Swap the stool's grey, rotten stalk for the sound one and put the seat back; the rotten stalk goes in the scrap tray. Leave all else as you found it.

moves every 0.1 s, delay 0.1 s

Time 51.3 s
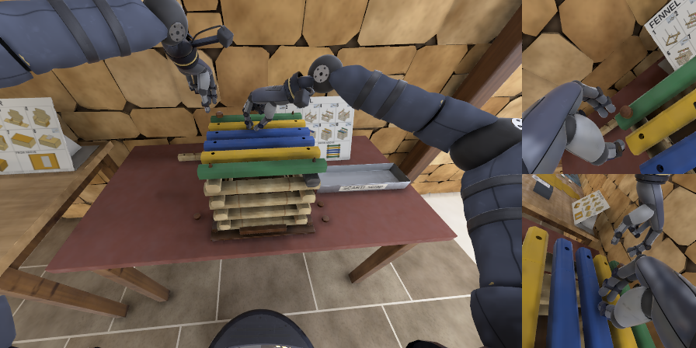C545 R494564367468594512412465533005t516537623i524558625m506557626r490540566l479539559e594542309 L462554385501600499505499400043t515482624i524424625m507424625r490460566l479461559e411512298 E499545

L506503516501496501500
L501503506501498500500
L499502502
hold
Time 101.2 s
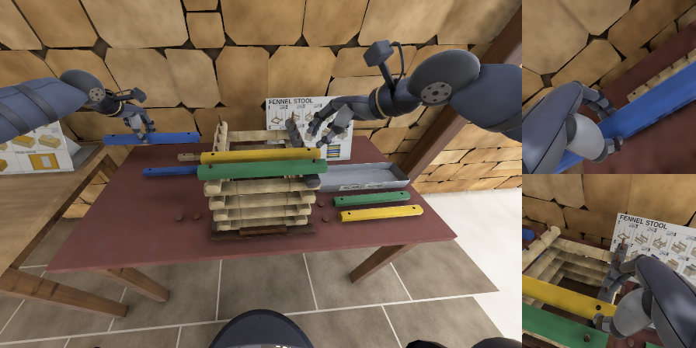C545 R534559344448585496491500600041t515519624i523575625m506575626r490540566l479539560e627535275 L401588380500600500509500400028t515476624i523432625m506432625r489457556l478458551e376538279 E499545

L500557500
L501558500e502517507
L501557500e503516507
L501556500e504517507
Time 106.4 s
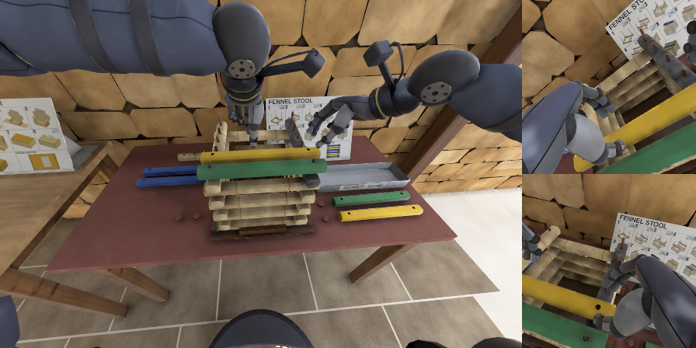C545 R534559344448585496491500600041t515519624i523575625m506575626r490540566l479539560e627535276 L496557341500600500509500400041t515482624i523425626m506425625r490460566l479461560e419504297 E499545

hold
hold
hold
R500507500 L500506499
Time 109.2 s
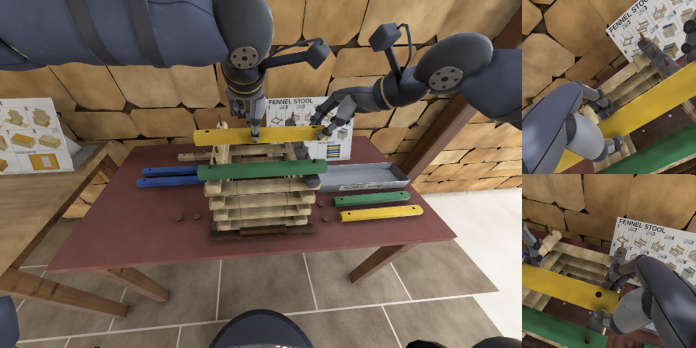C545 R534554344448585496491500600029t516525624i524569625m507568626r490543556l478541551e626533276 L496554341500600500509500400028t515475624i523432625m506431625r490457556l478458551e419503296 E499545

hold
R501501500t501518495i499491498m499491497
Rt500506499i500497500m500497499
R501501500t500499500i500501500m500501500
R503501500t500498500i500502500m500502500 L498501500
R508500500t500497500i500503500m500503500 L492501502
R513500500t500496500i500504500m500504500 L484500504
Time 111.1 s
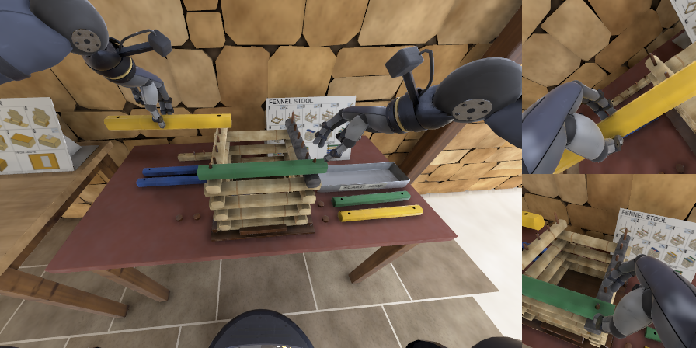C545 R536559331448585496492500600042t515518625i523575626m506575625r490541566l479539559e631537268 L431553357500600500509500400028t515475624i523432625m506432625r490457556l478458551e379522274 E499545

L448510513e485516486
L450518513
L456530511
L465540508
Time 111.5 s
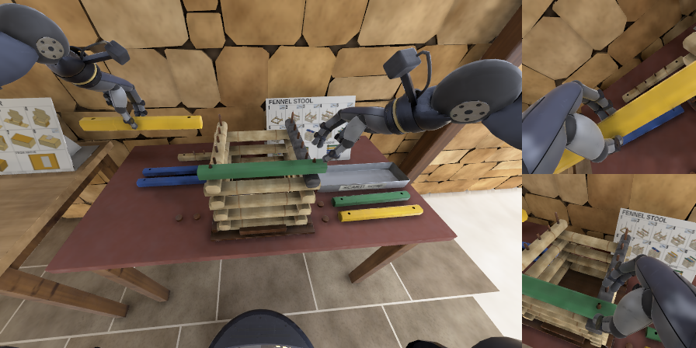C545 R536559331447585496492500600042t515518625i523575626m506575625r490541566l479539559e631537268 L409561362500600500509500400028t515475624i523432625m506432625r490457556l478458551e373530269 E499545

L477548505
L487553503e493517494
L495556501e495515496
L499557500e497514499
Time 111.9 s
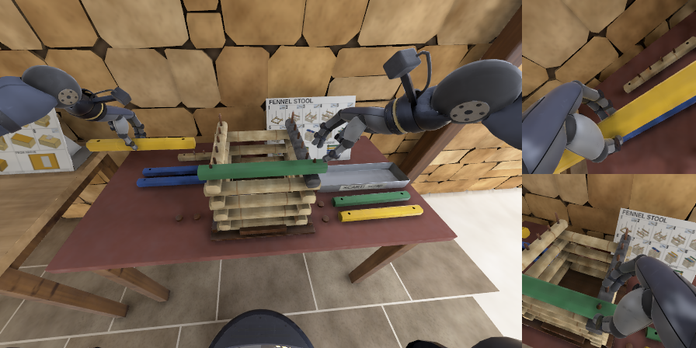C545 R536559331447585496492500600042t515518625i523575626m506575625r490541566l479539559e631537268 L402583364500600500509500400028t515475624i523432625m506432625r490457556l478458551e369538267 E499545

L500557500
L500556500
L501556499
L501556499
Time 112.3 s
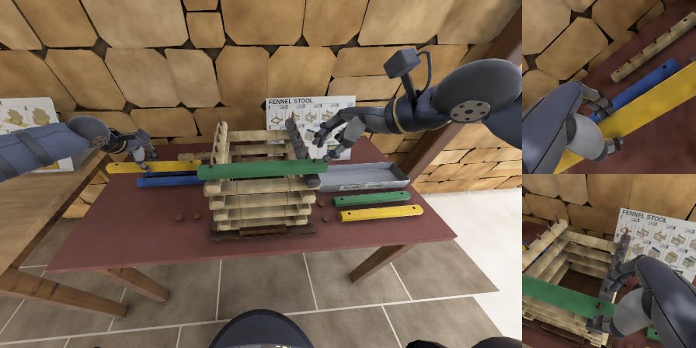C545 R536559331447585496492500600042t515518625i523575626m506575625r490541566l479539559e631537268 L402607364500600500509500400028t515475624i523432625m506432625r490457556l478458551e369544268 E499545

L501555499e504514511
L501553499e505511511
R500501500e500498499 L500545500
L500535500
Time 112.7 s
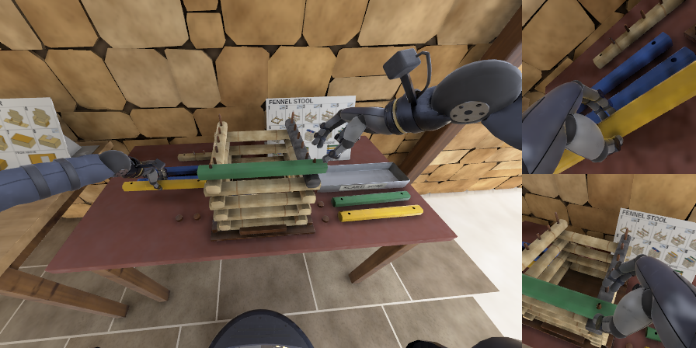C545 R535559331447585495492500600042t515518625i523575626m506575625r490541566l479539559e631536268 L403629363500600500509500400028t515475624i523432625m506432625r490457556l478458551e371550273 E499545

L500523500
L500516499500500500500t501483496i499509498m500508498
L500508500t500494499i500503499m500503499
L500504501t500501500i500499500m500499500
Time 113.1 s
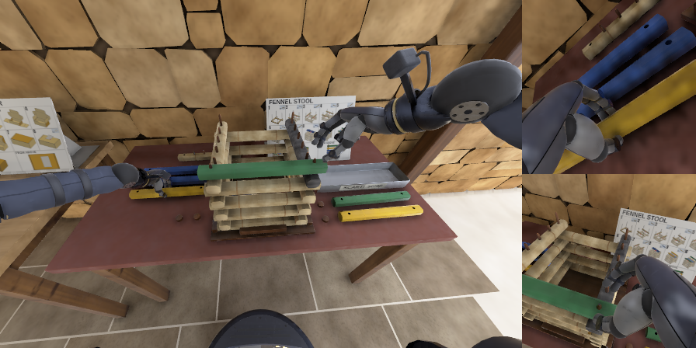C545 R535559331447585496492500600042t515518625i523575626m506575625r490541566l479539559e631536268 L402637364500600500509500400029t515476624i523431625m506431625r490457556l478458551e372553275 E499545

Lt500502500i500498500m500498500
Lt500502500i500496500m500496500
Lt500503500i500496500m500496500
Lt500504500i500496500m500496500r500502504l501502502
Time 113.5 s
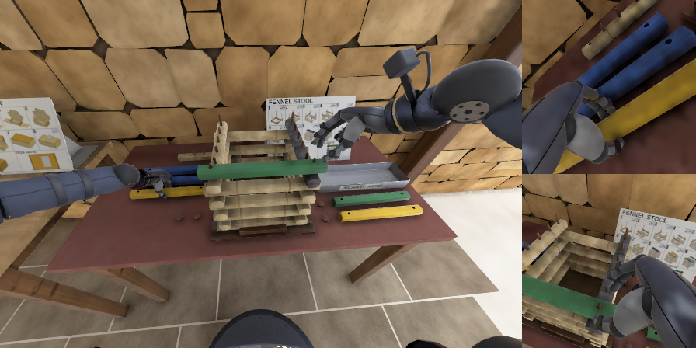C545 R535559331447585496492500600042t515518625i523575626m506575625r490541566l479539559e631536268 L402637364500600500509500400036t515479624i523428625m506428625r490457556l478458551e372553275 E499545

Lt500503500l500501503
Lr500502507l501502505
L500499500r500500504l500500504
L500494500r500500502l500500502
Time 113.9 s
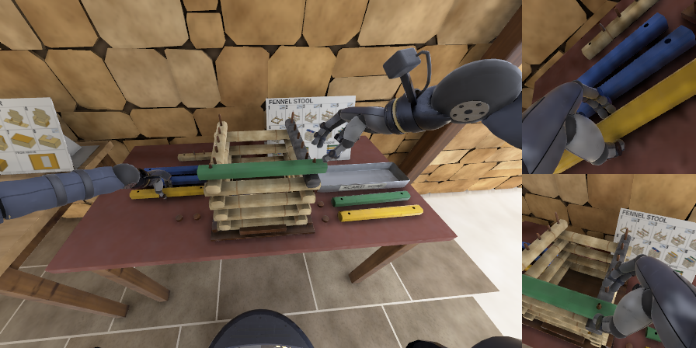C545 R535559331447585496492500600042t515518625i523575626m506575625r490541566l479539559e631536268 L402637364500600500509500400041t515482624i523425625m506425625r490459562l479460556e372553275 E499545

L500486500r500500502l500500502
L500472500
L500459500r500500502
L500451500r500500502l500500501
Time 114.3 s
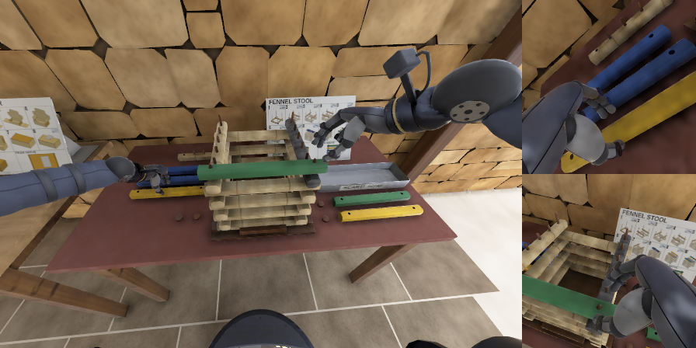C545 R535559331447585496492500600042t515518625i523575626m506575625r490541566l479539559e631536268 L403625364500600500509500400041t515482624i523425625m506425625r490459564l478460558e370549272 E499545

L499447500
L499447500l501500501e497483491
L500447500
L502447500
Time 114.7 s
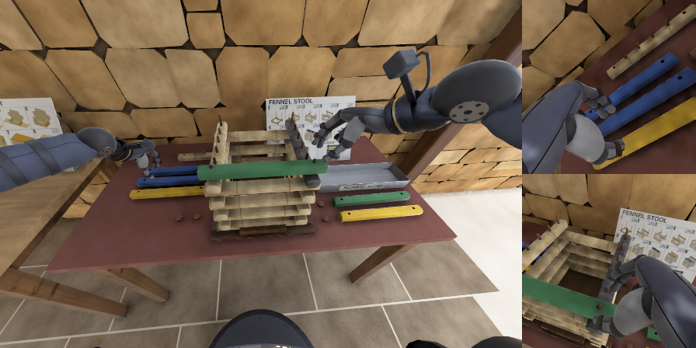C545 R535559331447585496491500600042t515518625i523575626m506575625r490541566l479539559e631536268 L402602364500600500509500400041t515482624i523425625m506425625r490459566l479460559e369543267 E499545

L503448498
L506448497
L511449496e504482501
L518451494e506480503
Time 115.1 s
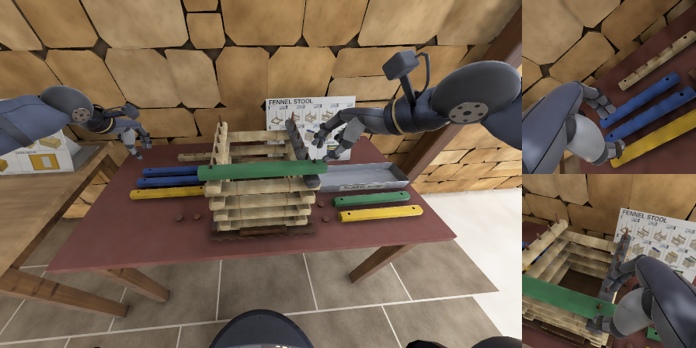C545 R535559331447585496492500600042t515518625i523575626m506575625r490541566l479539559e631536268 L405579363500600500509500400041t515482624i523425625m506425625r490459566l479460559e370537267 E499545

L525453491e507480504
L532460488
L539467486
L543475484
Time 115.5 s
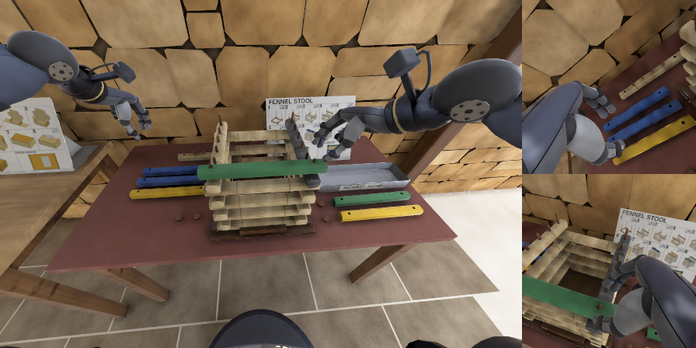C545 R535559331447585496492500600042t515518625i523575626m506575625r490541566l479539559e631536268 L418561358500600500509500400041t515482624i523425625m506425625r490459566l479460559e373529269 E499545

L546482482
L549489481e514481511
L550494481e517480513
L550498481e519481515
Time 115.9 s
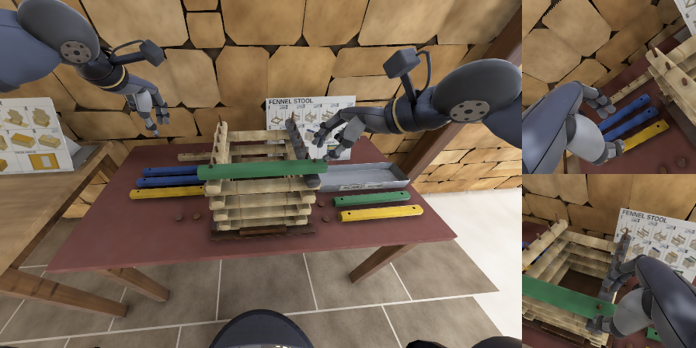C545 R535559331447585496492500600042t515518625i523575626m506575625r490541566l479539559e631536268 L439555350500600500509500400041t515482624i523425625m506425625r490459566l479460559e379521274 E499545

L551500481e521482517
L551501480e524482518
L550501480e527482518
L550501480e531481518
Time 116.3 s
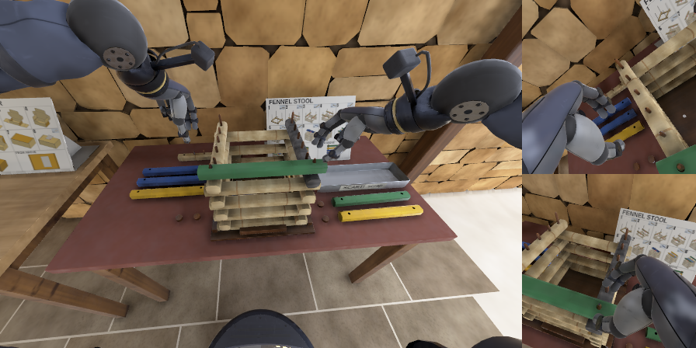C545 R535559331447585496492500600042t515518625i523575626m506575625r490541566l479539559e631536268 L461555341500600500509500400041t515482624i523425625m506425625r490459566l479460559e390513282 E499545

L550501480e534480517
L551501480e538481517
L551501481e541482516
L548502482e541484513
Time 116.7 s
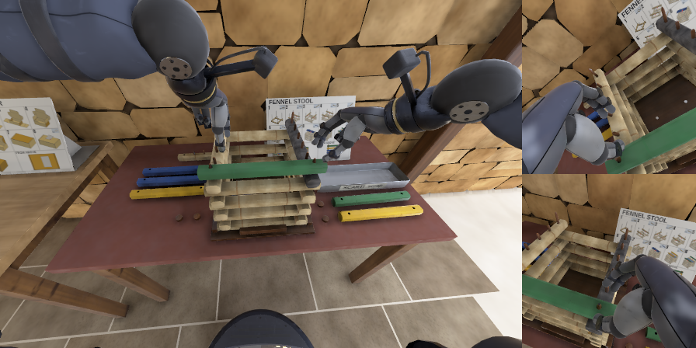C545 R535559331447585496492500600042t515518625i523575626m506575625r490541566l479539559e631536268 L483555333500600500509500400041t515482624i523425625m506425625r490459566l479460559e406504290 E499545

L542504484
L528508489
L514510494
L505508498
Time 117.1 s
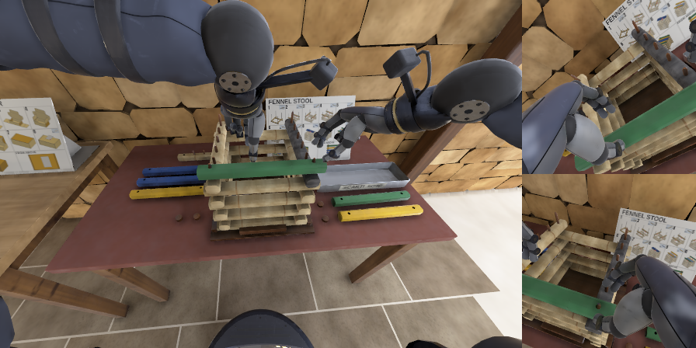C545 R535559331447585496492500600042t515518625i523575626m506575625r490541566l479539559e631536268 L496557328500600500509500400041t515482624i523425625m506425625r490459566l479460559e418501293 E499545

hold
hold
hold
R500507500 L500507500
R500513500 L499514500
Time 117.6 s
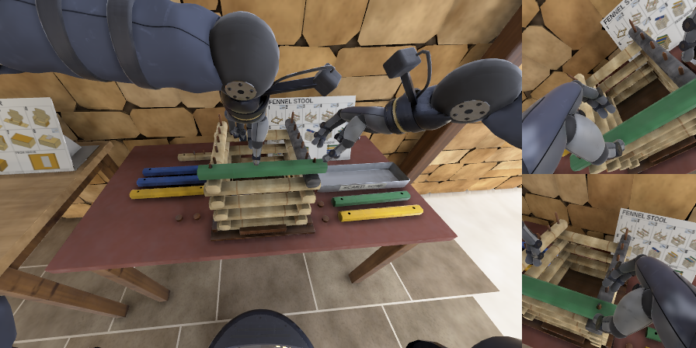C545 R535559331447585496492500600042t515518625i523575626m506575625r490541566l479539559e631537268 L497558328500600500509500400041t515482624i523425625m506425625r490459566l479460559e418502294 E499545

R500520500 L500521500
R500524500 L500525500
R500522499 L501522499
R500515499t500504500i500495500m500496500 L501515499t500496500i501504500m500504500
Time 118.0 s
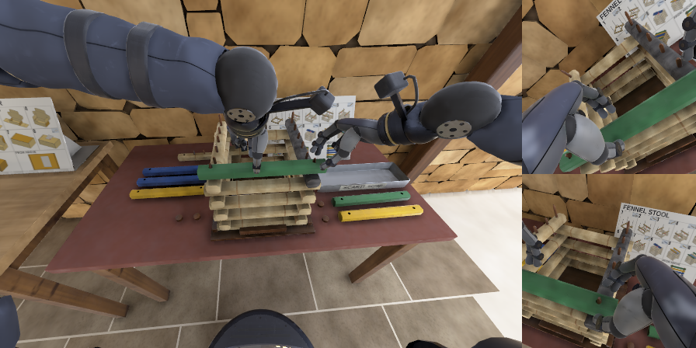C545 R535567331447585495491500600042t515518625i523575626m506575625r490541566l479539559e632540267 L497567328500600500509500400041t515482624i523425625m506425625r490459566l479460559e419505297 E499545

R500508500t500512500i500487500m500488500 L500508500t500488500i501512500m500512500
R500504500t500512500i500487500m500488500 L499504500t500488500i500512500m500512500e500498499
Ri500489500m500491500 Lt500492500i500507500m500506500
Rt501509497i499496498m500497498r500500499 Lt501492498i499503499m500502498r500500499
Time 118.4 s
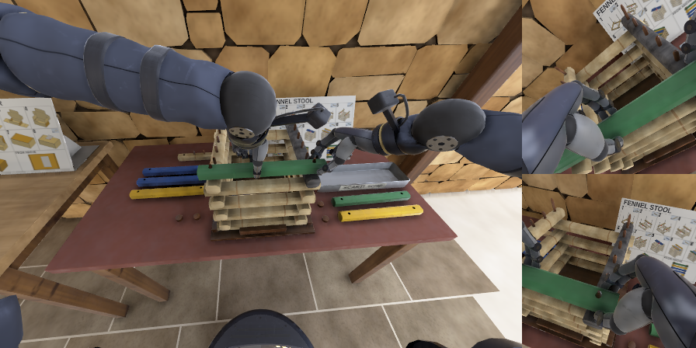C545 R536570331447585496492500600030t515523626i524568627m506568627r490541566l479539559e632541267 L497570328500600500509500400030t515477625i524432626m506432626r490459566l479460559e420505297 E499545

Rt501518495i499492497m500494496r500500497l500500498 Lt502483495i498507497m500506496r500500497l500500498
Rt502525492i498489496m499491495l501500497 Lt502476492i498511496m500510495
Rt502523493i498488496r500500497 Lt502478493r500500497l500500497
Rt502525493i498486496m499487496r500500497l501501497 Lt502477493i498513497m499513496r500500497
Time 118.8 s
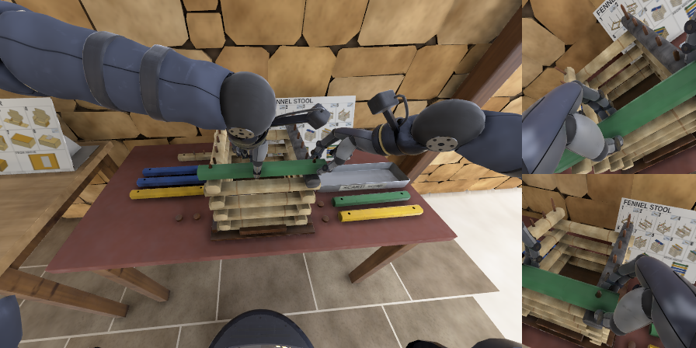C545 R536570331447585496492500600029t515525624i524568626m506568625r490540563l479539557e632541267 L497570328500600500509500400028t515475624i524432625m506431625r490459563l479460557e420505297 E499545

R500497500t502524493 L500497500l501499498
R500492500r500500497l500500498 L500492500r500500497l501499498
R500484500l500500498 L500484500
R500478500r500501497l500500498 L499477499r499500497l500500498
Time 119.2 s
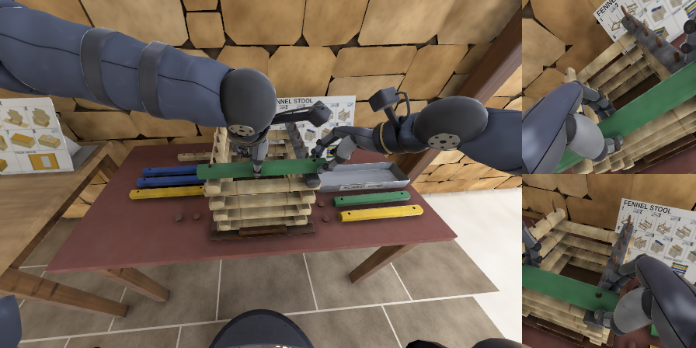C545 R535568331447585495491500600028t515525625i523568626m506568626r490540560l479540554e632539267 L497568328500600500509500400028t515475624i523432626m506432625r491459560l479459554e419504296 E499545

R500473500 L499473499
R500472500m500488495r500501498l500501498e497487501 L500472499i499513496r500499498l500500498
R501478500 L500479499
R500487499 L500487500
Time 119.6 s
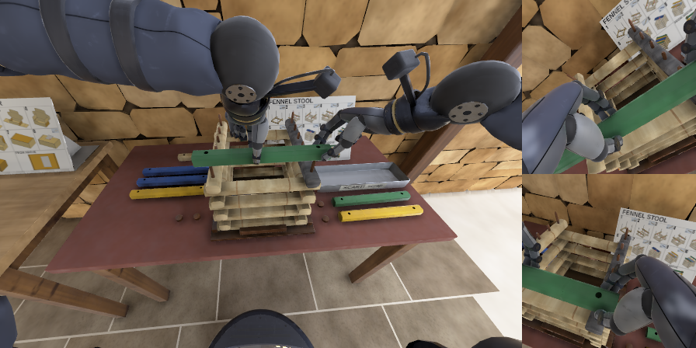C545 R536556331447585496491500600028t515524625i523568626m506568626r490541557l479540552e631535268 L497556328500600500509500400028t515475624i524432626m506432625r490459557l479459552e418501293 E499545

R500495500r499501499l500501499 Lm500512496r499499499l500499499
L500499500
hold
hold
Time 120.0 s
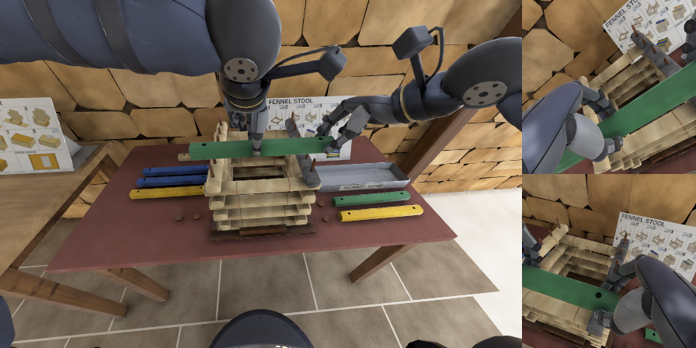C545 R536554331447585495492500600028t515524625i524568626m506568626r490542556l478542551e630534268 L497553328500600500509500400028t515475624i524432625m506432625r490458556l478458551e418500293 E499545

Rt501519495i499489497m500491497r500501500
R501501500t500506499i500496499m500497499r500501500
Rt500499500i500501500m500501500r500499500
R502501500t500498500i500502500m500502500r500499500 L498501501
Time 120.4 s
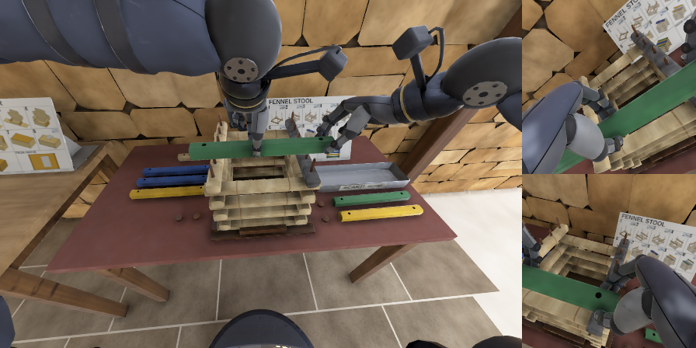C545 R536554331447585495491500600030t515523625i524568626m506568626r490543556l478542551e631535268 L497554328500600500509500400028t515476624i524432625m506432625r490458556l478458551e419500293 E499545

R505500501t500497500i499503500m500503500 L492500502
R509500501t500497500i500504500m500504500 L484500504e485502495
R514500501t500490500i500511500m500511500r500500503l501498502 L470500507e472505490
R519499501t500490500i500512500m500512500r500499504l501498505 L457500509e460511486
